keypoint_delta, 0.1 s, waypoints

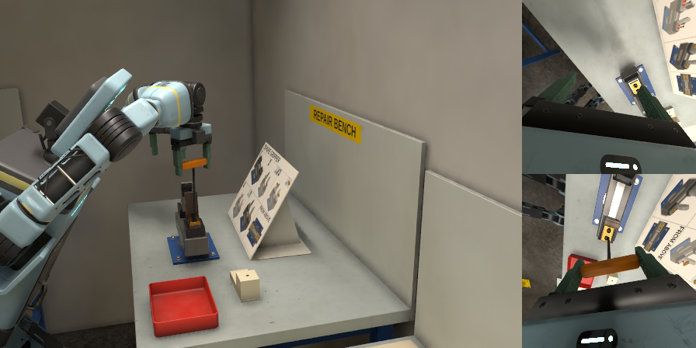R -201 394 1450, -1 100 1, 71 0 71, 89. L -322 420 1737, 1 100 0, 86 0 -50, 110. Base. Camera 1546, -1 28 96, 100 2 0

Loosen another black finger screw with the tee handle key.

R498508494508499505493499492 L500501502499499496499501497 B500500500
